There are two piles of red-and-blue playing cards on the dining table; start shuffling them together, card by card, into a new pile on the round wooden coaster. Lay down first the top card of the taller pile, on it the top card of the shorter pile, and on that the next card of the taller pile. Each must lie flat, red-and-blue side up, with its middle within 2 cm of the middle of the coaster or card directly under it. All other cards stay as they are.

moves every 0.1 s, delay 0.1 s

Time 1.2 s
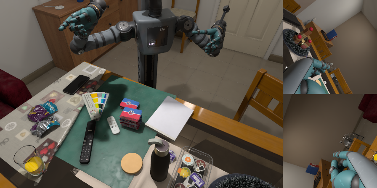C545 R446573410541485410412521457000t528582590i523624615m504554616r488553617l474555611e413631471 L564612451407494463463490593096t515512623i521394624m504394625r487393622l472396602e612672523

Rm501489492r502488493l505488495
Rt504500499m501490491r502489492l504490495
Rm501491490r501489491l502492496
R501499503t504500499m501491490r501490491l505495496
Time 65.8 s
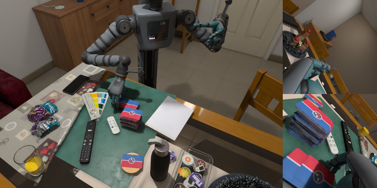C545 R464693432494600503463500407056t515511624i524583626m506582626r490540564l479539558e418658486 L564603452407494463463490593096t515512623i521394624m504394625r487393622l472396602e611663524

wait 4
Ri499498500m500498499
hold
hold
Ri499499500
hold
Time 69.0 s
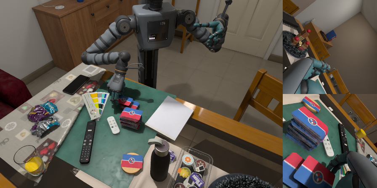C545 R464685432493600503463500407056t515511625i522582626m506581625r490540564l479539558e418657483 L564603452407494463463490593096t515512623i521394624m504394625r487393622l472396602e611663524

R501483497e502495488
R501481495499498501500e501490485
R501479491499498501500e501487483
R503477487499497501500e503485481
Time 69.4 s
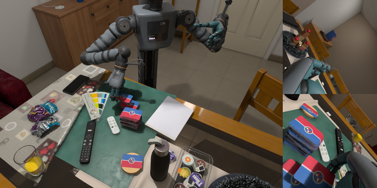C545 R464677429492600501465498406056t515511625i522582626m506581625r490540564l479539558e419653477 L564603452407494463463490593096t515512623i521394624m504394625r487393622l472396602e612663523

R504477482499497501500e504483479
R504478477499497501500e505481478
R504479472498496502500e506483479
R505482469498496502500e510487480
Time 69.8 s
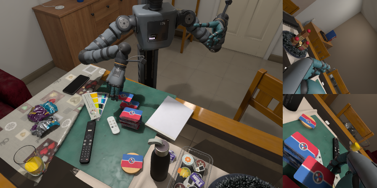C545 R466667416489599499471495404056t515511625i522582626m506581625r490540564l479539558e421645468 L564603451407494463463490593096t515512623i521394624m504394625r487393622l472396602e612663523

R506485468498496501500e514495482
R506488467498496501500e516499483
R506492466498497502500e516499484
R506494466497497502500
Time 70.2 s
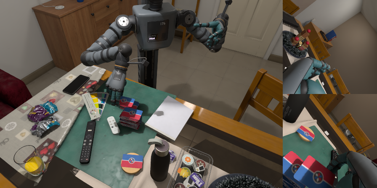C545 R469662403487599497476494403056t515511625i522582626m506581625r490540564l479539558e428643460 L564603451407494463463490593096t515512623i521394624m504394625r487393622l472396602e612663524

R506496465497496501500
R506499465497496501500
R507501465497496502500
R506503465498496502500
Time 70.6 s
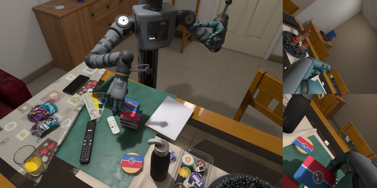C545 R471662386485599493482490402056t515511625i522582626m506581625r490540564l479539558e435642454 L564603452407494463463490593096t515512623i521394624m504394625r487393622l472396602e611663524

R506505465498496501500
R506508466497496501500
R506510467497497502500
R506513467497497502500
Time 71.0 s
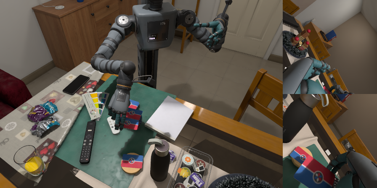C545 R474665368482598490488488401056t515511625i522582626m506581625r490540564l479539558e444641449 L564603452407494463463490593096t515512623i521394624m504394625r487393622l472396602e611663524

R505516468497496502500
R505518470497496501500
R505521473498496501500
R504524477498496502500
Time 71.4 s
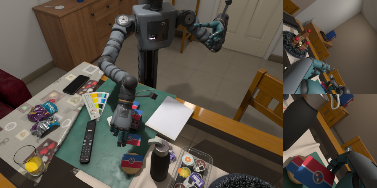C545 R476674355481597487495485401056t515511625i522582626m506581625r490540564l479539558e454640445 L564603451407494463463490593096t515512623i521394624m504394625r487393622l472396602e611663524

R503525481497497502500
R502524486497497501500
R502523491
R501521495498498501500
